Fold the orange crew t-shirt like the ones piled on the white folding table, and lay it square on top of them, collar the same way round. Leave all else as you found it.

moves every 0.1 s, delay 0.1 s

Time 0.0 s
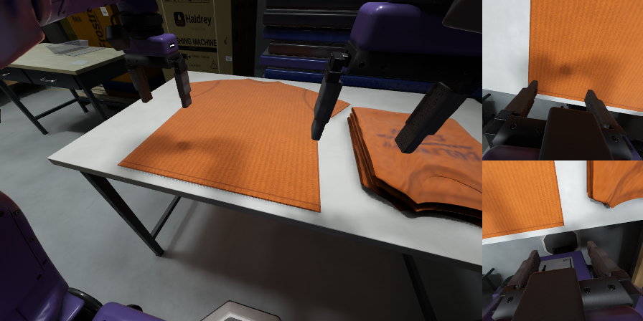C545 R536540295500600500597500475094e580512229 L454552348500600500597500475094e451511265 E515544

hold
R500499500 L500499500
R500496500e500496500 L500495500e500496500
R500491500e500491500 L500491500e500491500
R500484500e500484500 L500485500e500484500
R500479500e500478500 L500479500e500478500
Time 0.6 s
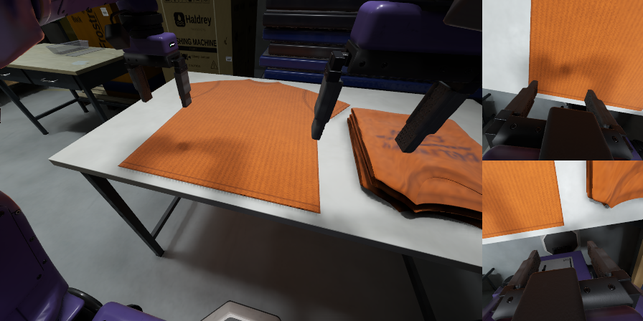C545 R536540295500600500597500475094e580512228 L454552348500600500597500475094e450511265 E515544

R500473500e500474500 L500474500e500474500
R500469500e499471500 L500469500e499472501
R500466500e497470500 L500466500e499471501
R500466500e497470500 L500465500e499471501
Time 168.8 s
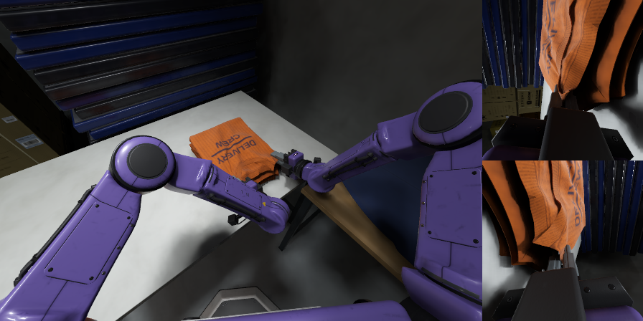C550 R530636371444535575479406528008e576541298 L489636341445534576520594473008e455564296 E495549

R502500502500500500514 L502499502500500500506
R501499502500500500506 L502499502
R501498501500500500508 L501498501500500500509
R500497502 L500497502
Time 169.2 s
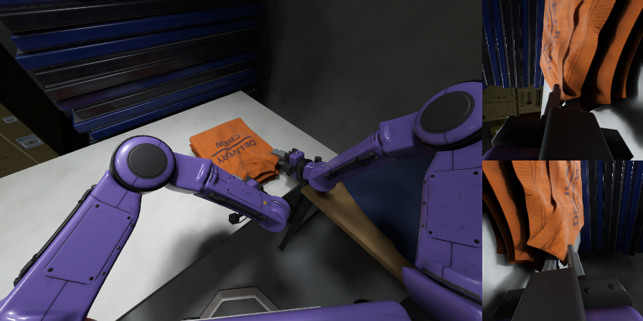C550 R531636372444534575479406527015e577541298 L490636341445534576520594473014e455564297 E495549

R499496502500500500509 L500496502500500500509
R499494502 L499494502
R498495503500501500508 L499495503500500500508
R498494503 L498494503
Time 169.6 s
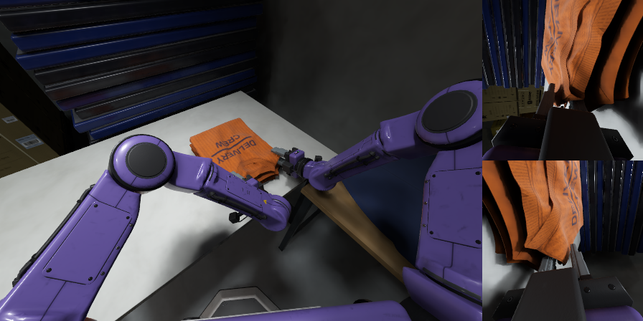C550 R531635372444534576480406527031e577540297 L490634342444534576520594473031e455563296 E495549

R498495503500500500505 L498495503500500500505
R498495503 L498495503
R498496503 L499496502
hold
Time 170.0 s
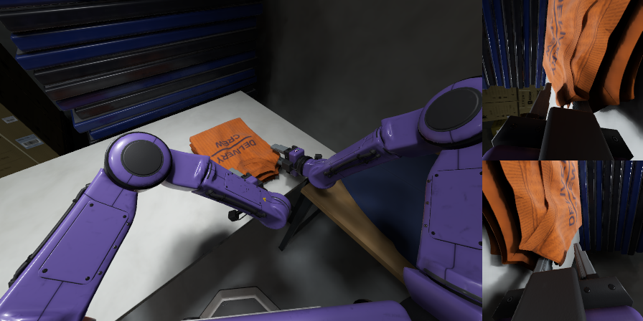C550 R530633373444534576480406528044e576539296 L489632342444534576520594473043e454561296 E495549

L500498500
hold
hold
hold
